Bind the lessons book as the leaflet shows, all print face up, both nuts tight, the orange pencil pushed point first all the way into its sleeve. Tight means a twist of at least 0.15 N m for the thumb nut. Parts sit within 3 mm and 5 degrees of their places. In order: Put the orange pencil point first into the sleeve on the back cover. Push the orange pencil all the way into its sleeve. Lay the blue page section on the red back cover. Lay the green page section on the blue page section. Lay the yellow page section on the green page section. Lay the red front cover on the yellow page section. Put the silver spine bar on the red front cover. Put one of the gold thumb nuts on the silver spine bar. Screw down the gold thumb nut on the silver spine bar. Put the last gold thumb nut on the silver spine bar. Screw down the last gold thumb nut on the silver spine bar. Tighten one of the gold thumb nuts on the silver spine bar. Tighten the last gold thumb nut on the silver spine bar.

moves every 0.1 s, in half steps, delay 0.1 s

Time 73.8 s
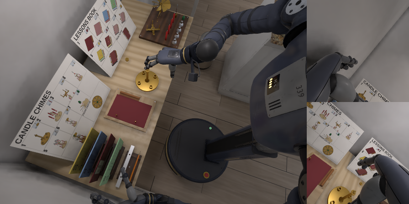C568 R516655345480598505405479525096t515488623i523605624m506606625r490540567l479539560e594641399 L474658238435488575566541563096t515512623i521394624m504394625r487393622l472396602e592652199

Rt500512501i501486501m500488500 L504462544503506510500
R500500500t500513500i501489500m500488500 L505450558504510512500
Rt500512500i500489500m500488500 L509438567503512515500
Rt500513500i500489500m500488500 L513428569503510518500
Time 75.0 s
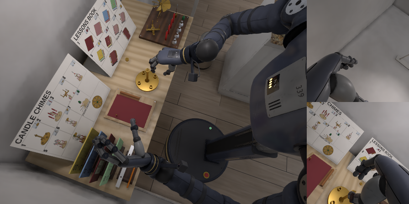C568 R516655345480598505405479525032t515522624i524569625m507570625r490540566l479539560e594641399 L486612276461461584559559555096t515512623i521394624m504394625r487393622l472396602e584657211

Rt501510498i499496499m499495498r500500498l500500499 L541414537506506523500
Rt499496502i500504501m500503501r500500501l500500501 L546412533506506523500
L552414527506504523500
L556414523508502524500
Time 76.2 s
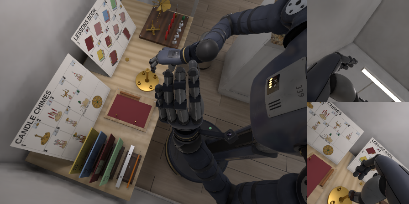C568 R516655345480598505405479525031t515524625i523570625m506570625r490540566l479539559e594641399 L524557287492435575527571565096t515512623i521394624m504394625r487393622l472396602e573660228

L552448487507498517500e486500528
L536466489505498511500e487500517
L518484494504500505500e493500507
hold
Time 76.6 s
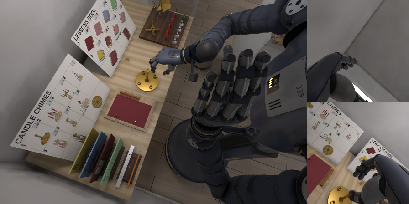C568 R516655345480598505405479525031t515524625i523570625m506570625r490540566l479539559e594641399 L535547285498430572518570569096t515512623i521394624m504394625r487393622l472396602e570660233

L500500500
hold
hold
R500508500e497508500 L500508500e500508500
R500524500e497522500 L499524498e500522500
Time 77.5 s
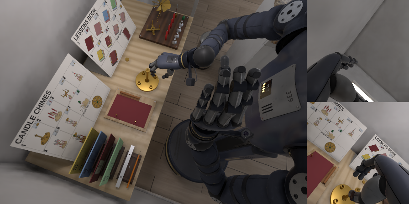C568 R516666345480598505405479525031t515524625i523570625m506570625r490540566l479539559e594650399 L535558285498430571518570569096t515512623i521394624m504394625r487393622l472396602e572669231

R500544500e500544500 L500544500e500542500
R500542500e499544498 L500542500e498542501
R500542500e499544498 L500542500e498542501
R500538500e496542498 L500538500e495542504
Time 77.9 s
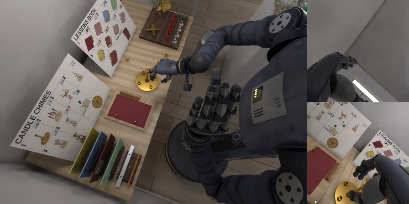C568 R516675345480598505405479525031t515524625i523570625m506570625r490540566l479539559e594660399 L535567285498430571518570569096t515512623i521394624m504394625r487393622l472396602e572679231

R500526500e492538499 L500526500e490538510
Re492520499 L500512500e491520509
R500502500
hold
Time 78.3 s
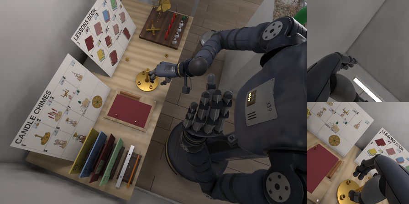C568 R516679345480598505405479525031t515524625i523570625m506570625r490540566l479539559e593665399 L534571285498430571518570569096t515512623i521394624m504394625r487393622l472396602e570684233

hold
hold
L500500500 B500500501
B501500509
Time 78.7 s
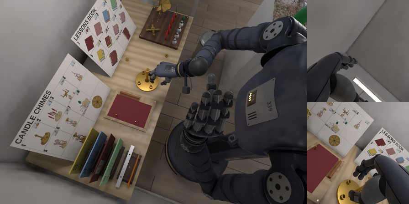C568 R516679345480598505405479525031t515524625i523570625m506570625r490540566l479539559e593665399 L535571285498430571518570569096t515512623i521394624m504394625r487393622l472396602e570683232

B502500523
R499500498 B504500539
R499500496 B505500553
R498500494 B507500563
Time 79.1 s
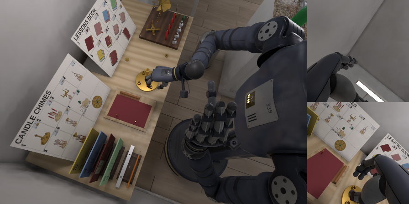C568 R509679335479598503403479515031t515524625i523570625m506570625r490540566l479539559e581665396 L534571277491430571511570570096t515512623i521394624m504394625r487393622l472396602e575683228

L499500496 B507500569
L500500497 B507500570
R500500500 B507500567
B506500559
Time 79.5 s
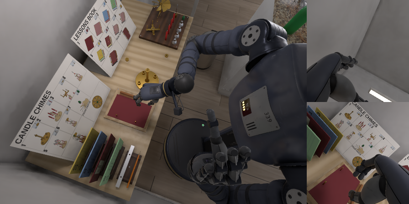C568 R499679312479598499402479495031t515524625i523570625m506570625r490540566l479539559e556665386 L535571260477430568496570571096t515512623i521394624m504394625r487393622l472396602e585683221

B505500547
B503500532
R501500504 B502500516
R502500506 L501500504
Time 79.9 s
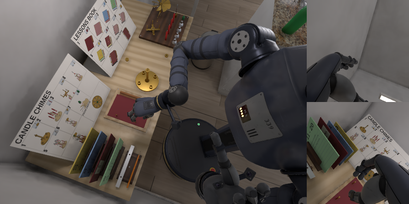C568 R495679299479598497403479484031t515524625i523570625m506570625r490540566l479539559e545665380 L537571251470430565489570570096t515512623i521394624m504394625r487393622l472396602e591683218

hold
hold
hold
hold
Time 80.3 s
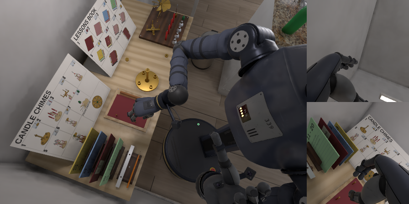C568 R496679300479598497403479485031t515524625i523570625m506570625r490540566l479539559e545665380 L537571252470430565489570570096t515512623i521394624m504394625r487393622l472396602e591683219

R505506486500504500500
R510514473500508500500
R514522458501512502500
R516528444501514502500
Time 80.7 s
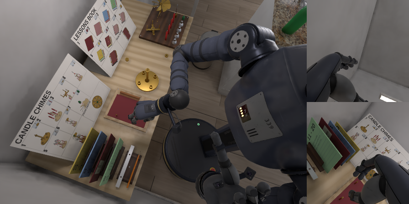C568 R497682295479598498403479490031t515524625i523570625m506570625r490540566l479539559e545669373 L537571252470430565489570570096t515512623i521394624m504394625r487393622l472396602e591683219

R516536424500520503500
R516540417500522503500e499532397
R512526442501514502500e474502440
Re449474490
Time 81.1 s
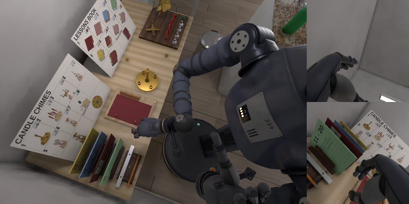C568 R500689280477597501403477503031t515524625i523570625m506570625r490540566l479539559e544674355 L537571252470430565489570571096t515512623i521394624m504394625r487393622l472396602e591683219

Re439460515
Re438454517
Re442452512
Re443450507
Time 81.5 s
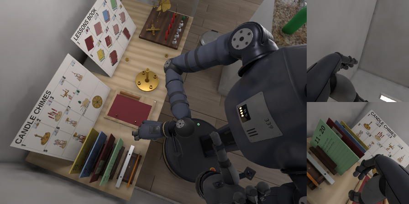C568 R500689281477597501403477503031t515524625i523570625m506570625r490540566l479539559e531665358 L537571252470430565489570570096t515512623i521394624m504394625r487393622l472396602e591683219

R501502492500502500500t500504500i500496500m500496500e449456495
R496518461500510500500t501511498i500495499m500496499r500500499l500500499e472486451
R495538425500518500500t500503500i500497500m500497500r500500499l501500500e496516406
R491546405500520500500t501511497i500495499m500495498l500500499e510524387
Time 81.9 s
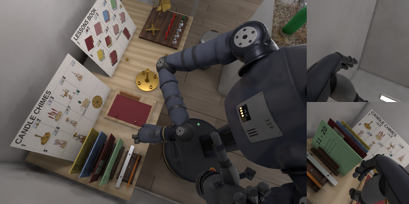C568 R500693273477597503403477510020t516531624i523566625m506566625r490540566l479539559e525662348 L537571253470430565489570570096t515512623i521394624m504394625r487393622l472396602e591683219

R485546405500520503500t502519494i499490498m500490497r500500497l500500498e516520389
R482546410500520503500t500497501i500501501m500500501r500500501l500500501e521512393
R478546415500518503500i501504501m500504502e522502398
R476542423500516503500i501506501r500500502e511484406
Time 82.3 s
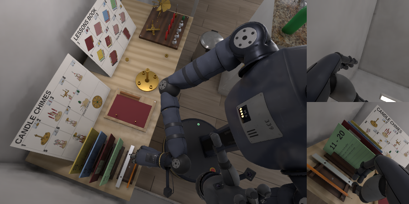C568 R496703253476597507406475524015t516534624i523564625m506564625r490540566l479539559e529664325 L537571252470430565489570571096t515512623i521394624m504394625r487393622l472396602e591684219

R478538432500512503500t499494501e502472414
R481528447498510501500e505476432
R487520462500508500500
R494510482
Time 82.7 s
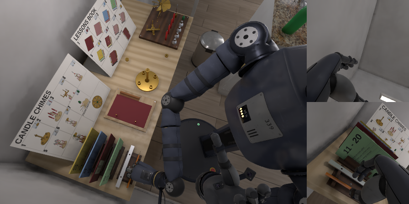C568 R492710241476597509409474532022t515528625i524566625m506566625r490540566l479539560e530659309 L537571252470430565489570571096t515512623i521394624m504394625r487393622l472396602e591683219

hold
hold
hold
R497510502
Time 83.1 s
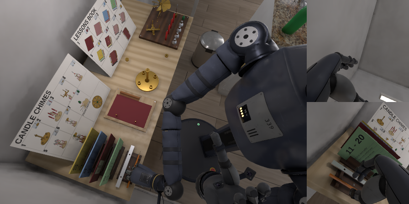C568 R491710241476597509409474532023t515528625i524566625m506566625r490540566l479539560e531659308 L537571252470430565489570570096t515512623i521394624m504394625r487393622l472396602e591683219

R494522505
R492532506
R491536504
R491532504
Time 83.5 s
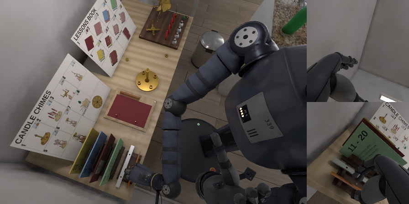C568 R490716242476597509409474532023t515528625i524566625m506566625r490540566l479539560e532661308 L537571252470430565489570570096t515512623i521394624m504394625r487393622l472396602e591683218

R492526503t500506500i500496500m500496500
R497514502498500501500t500507500m500495500
Ri500495500m500495500
R498500501t500506500i500495500m500495500
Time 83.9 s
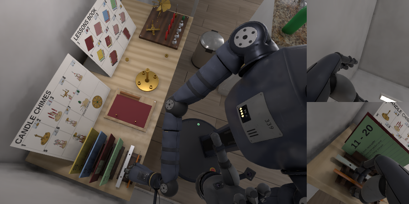C568 R489720242475597508409474532012t515534625i524562625m506561625r490540566l479539560e533661308 L537571252470430565489570570096t515512623i521394624m504394625r487393622l472396602e591683218

Rt500505500i500495500m500495500
Rt500505500i500495500m500495500
R500500500500502500500t500506500i500495500m500494500
Rt500503499i500499500m500499499
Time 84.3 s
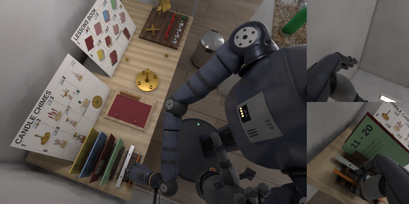C568 R488720242475596509409474532004t515538625i524557626m506557626r490540566l479539560e533661308 L537571252470430565489570570096t515512623i521394624m504394625r487393622l472396602e591683218

Rt501509496i499497498m500496497r500500499l500500499
Rt502515494i498494497m499493496r500500497l501500497
Rt502518493i498492497m499491496
R500498500r500500497l501501497
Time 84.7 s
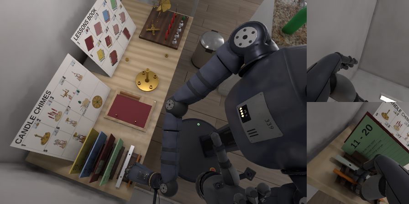C568 R489720242475597509409474533002t515539624i524557625m506557625r490540564l479539557e533661308 L537571252470430565489570570096t515512623i521394624m504394625r487393622l472396602e591683218

R501482502r500500497l501500497
R502466503500498500500r500500497l500500498
R504462509499492496500r500500497l500500498e474492529
R507466517500484490500
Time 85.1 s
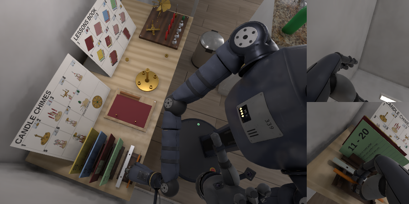C568 R489714243476597508408475530002t515540624i524557625m506556625r490540560l479540555e530660311 L537571252470430565489570570096t515512623i521394624m504394625r487393622l472396602e591683218

R512472526501476484500r500501497l500501498
R516478533500470483500
R516482535499468481500
R514482537500468480500t502516494i498492497r500501498l500501498
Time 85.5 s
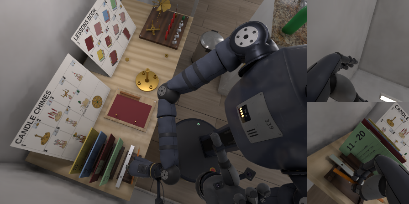C568 R493709249487599504401486511002t515540624i524557625m506556625r490541558l479541553e524660326 L537571252470430565489570570096t515512623i521394624m504394625r487393622l472396602e591683218

R514482537500468480500
R515484538499466478500e477484574
R515486541499466478500r499502499e478480572
R515488541499468481500e484480571
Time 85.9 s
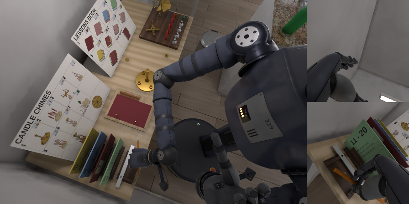C568 R496706257501600502401502486002t515539624i523557625m506556625r490542556l478542551e520657341 L537571252470430565489570570096t515512623i521394624m504394625r487393622l472396602e591684219

R516490543500468483500
R518490546498466484500
R524490550498466487500
R527490554499466488500
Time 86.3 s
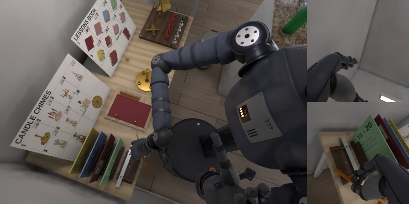C568 R501704267512599503408512462002t515539624i523557625m506556625r490543556l478542551e519653357 L537571252470430565489570570096t515512623i521394624m504394625r487393622l472396602e591684218

R528494559499466491500
R527498562497466492500
R529502570495466496500
R531504581494466502500e533460600
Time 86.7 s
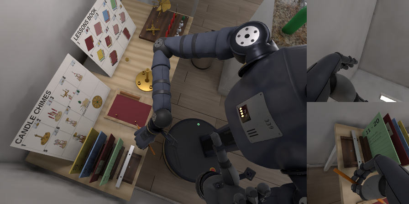C568 R507703281515599504422515439002t515539624i523557625m506556625r490543556l478542551e522647375 L537571252470430565489570570096t515512623i521394624m504394625r487393622l472396602e591684218

R534506591492466506500
R535508596490466510500
R534512599489466513500
R534516599489466513500
